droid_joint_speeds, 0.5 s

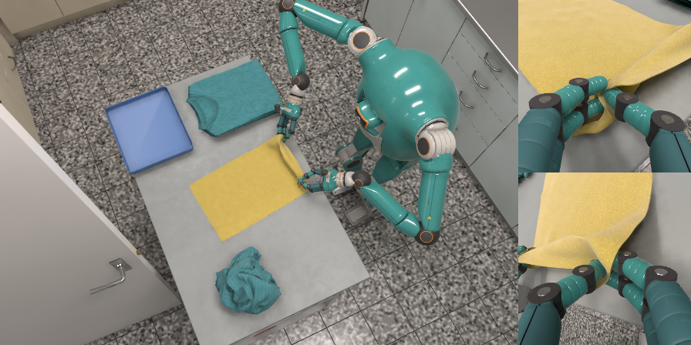R joints 77 81 -84 139 -161 35 23, 439 -120 40, 56 55 -62, 18 -81 -55, 0, tips 0 -7 147, 12 3 147, -12 4 147. L joints 33 53 -38 137 -164 52 -50, 451 79 35, 70 -54 -47, -61 -79 0, 0, tips 0 8 146, 12 -5 147, -12 -6 147. Torso joints 446. Base. Camera 909 681 1794, -16 -37 -92, -91 42 -1

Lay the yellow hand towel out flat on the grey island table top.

[-0.11, 0.06, 0.08, 0.01, 0.04, -0.07, -0.11, 1.00, 0.000, 0.000, 0.000, 0.000, 0.000, 0.000, 0.000, 0.000, 0.000, -0.05, -0.02, 0.03, 0.00, 0.03, -0.04, -0.07, 1.00, 0.000, 0.000, 0.000, 0.000, 0.000, 0.000, 0.000, 0.000, 0.000, 0.000, 0.000, 0.000, 0.000]
